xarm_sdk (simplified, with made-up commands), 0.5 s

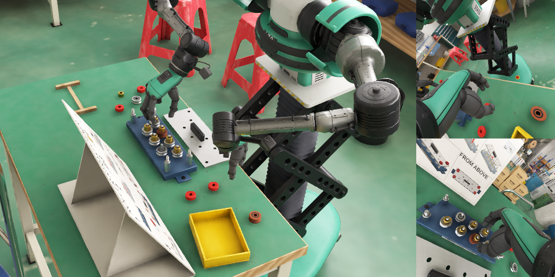R 450 -22 95, 0 0 -100, 100 0 0, 41, tips 15 19 124, 24 75 126, 7 75 125, -10 40 66, -21 39 60. L 374 255 93, 0 0 -100, 71 71 0, 41, tips 15 -18 124, 24 -75 126, 7 -75 125, -10 -40 66, -21 -39 60. Base. Camera 997 1160 1053, -40 -67 -62, -88 48 5
right.set_servo_cartesian([450.4, -22.3, 94.6, -179.9, -0.1, 90.1])
right.set_gripper_position(362)
right.move_thumb(14.9, 18.8, 124.3)
right.move_index(23.8, 74.7, 125.6)
right.move_middle(6.7, 74.7, 125.1)
right.move_ring(-9.8, 40.4, 66.1)
right.move_little(-21.4, 38.7, 59.7)
left.set_servo_cartesian([373.9, 255.3, 92.9, 179.8, -0.1, 134.9])
left.set_gripper_position(366)
left.move_thumb(15.2, -18.4, 124.4)
left.move_index(23.6, -75.0, 125.6)
left.move_middle(6.7, -74.6, 125.4)
left.move_ring(-9.7, -40.2, 66.0)
left.move_little(-21.5, -38.7, 59.8)
base.move(0.0, 0.0, 0.0)

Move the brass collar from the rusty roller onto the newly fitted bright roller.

right.set_servo_cartesian([450.8, -23.0, 79.2, -179.9, 0.0, 90.1])
right.set_gripper_position(266)
right.move_thumb(14.9, 23.8, 124.3)
right.move_index(23.8, 68.7, 125.6)
right.move_middle(6.8, 69.7, 125.1)
right.move_ring(-9.9, 40.2, 65.6)
right.move_little(-21.2, 38.6, 59.8)
left.set_servo_cartesian([374.0, 255.2, 93.0, 179.8, -0.1, 134.9])
left.set_gripper_position(367)
left.move_thumb(15.4, -18.5, 124.4)
left.move_index(24.1, -75.1, 125.6)
left.move_ring(-9.8, -40.1, 65.9)
left.move_little(-21.3, -38.7, 59.9)
base.move(0.0, -0.1, 0.0)
